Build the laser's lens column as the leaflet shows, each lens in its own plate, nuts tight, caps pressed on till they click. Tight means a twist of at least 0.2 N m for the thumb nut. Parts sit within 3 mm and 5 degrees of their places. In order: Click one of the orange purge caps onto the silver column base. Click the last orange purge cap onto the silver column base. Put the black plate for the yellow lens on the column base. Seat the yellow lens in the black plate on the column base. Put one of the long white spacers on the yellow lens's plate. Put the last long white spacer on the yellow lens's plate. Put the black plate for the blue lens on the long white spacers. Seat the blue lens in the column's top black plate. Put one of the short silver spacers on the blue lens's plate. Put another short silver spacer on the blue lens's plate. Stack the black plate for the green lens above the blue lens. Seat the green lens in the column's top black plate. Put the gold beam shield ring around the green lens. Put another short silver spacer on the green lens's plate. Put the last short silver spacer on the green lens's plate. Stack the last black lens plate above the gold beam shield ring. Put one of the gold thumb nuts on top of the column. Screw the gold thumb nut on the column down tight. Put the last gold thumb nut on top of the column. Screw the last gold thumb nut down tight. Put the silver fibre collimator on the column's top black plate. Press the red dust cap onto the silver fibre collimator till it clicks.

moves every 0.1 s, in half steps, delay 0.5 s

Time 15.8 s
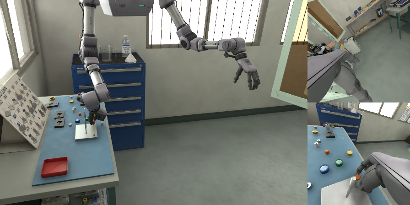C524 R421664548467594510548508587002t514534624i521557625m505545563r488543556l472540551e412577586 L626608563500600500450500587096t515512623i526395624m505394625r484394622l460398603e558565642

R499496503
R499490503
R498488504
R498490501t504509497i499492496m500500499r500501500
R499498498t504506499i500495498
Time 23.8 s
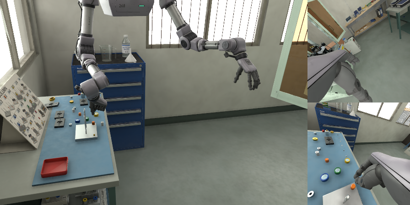C524 R421648554473596509551506586000t514539624i521554626m505544568r489541561l473539554e400577598 L626608563500600500450500587096t515512623i526395624m505394625r484394622l460398603e558565642

R403536542494508480500
R410534530494508483500
R425528523496508486500
R457516515497504492500
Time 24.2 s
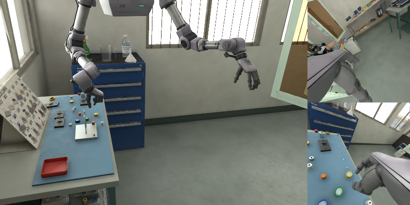C524 R410650574490599506558501581015t515526624i522567626m505544574r489540566l473537559e378569614 L626608563500600500450500587096t515512623i526395624m505394625r484394622l460398603e558565642

hold
hold
R500500500
hold
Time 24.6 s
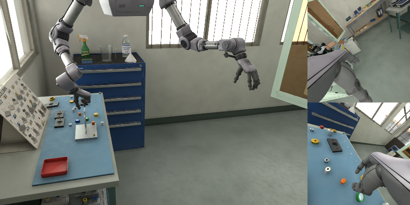C524 R393657580501600503562497578015t515526624i522567626m505544574r489540566l473537559e360557614 L626608563500600500450500587096t515512623i526395624m505394625r484394622l460398603e558565642

hold
hold
R501526502t500498500i500502500
R501548502
R504554502
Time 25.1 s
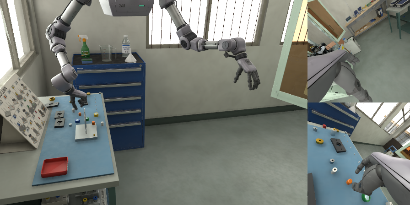C524 R392657581501600503562497578015t515526624i522567626m505544574r489540566l473537559e359556614 L626608563500600500450500587096t515512623i526395624m505394625r484394622l460398603e558565642

R502542499
R500524500
R500508500
hold
hold
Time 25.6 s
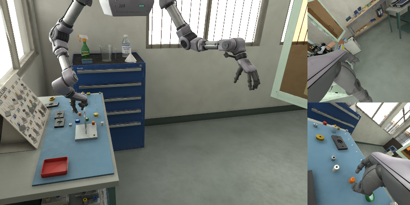C524 R392666581501600503562497578017t515524624i522569626m505544574r489540566l473537559e365561613 L626608563500600500450500587096t515512623i526395624m505394625r484394622l460398603e558565642

Rt500502500i500498500
Rt500505500i499495500
hold
Rt500504500i499495500
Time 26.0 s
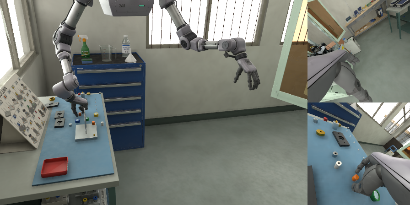C524 R392668581501600503562497578018t515524624i522569626m505544574r489540566l473537559e368564613 L626608563500600500450500587096t515512623i526395624m505394625r484394622l460398603e558565642

Rt500504500i499495500
Ri500495500
Rt500504500i500494500
Rt500504500i500494500
Rt500500499i500498499
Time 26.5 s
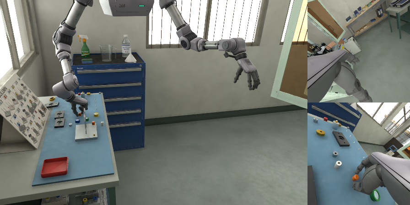C524 R392668581501600503562497578010t515529624i522563626m505544574r489540566l473537559e368563613 L626608563500600500450500587096t515512623i526395624m505394625r484394622l460398603e558565642

Rt501506498i500493497m500500499r500500499
R500500500t502513496i499487494m500500497r500500497l500500498
Rt502518494i499484493
Rt502517495m500500497r500500497l500500497
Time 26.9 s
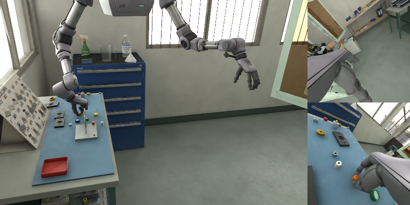C524 R392668581501600503562497578005t515532625i521559627m505544574r489540566l473537559e368563613 L626608563500600500450500587096t515512623i526395624m505394625r484394622l460398603e558565642

R500498500t503516495m500500497r500500497
R500488500m500500497l500500498
R502474496t505515495m500500497r500500497l500500498
R515452483500504500500
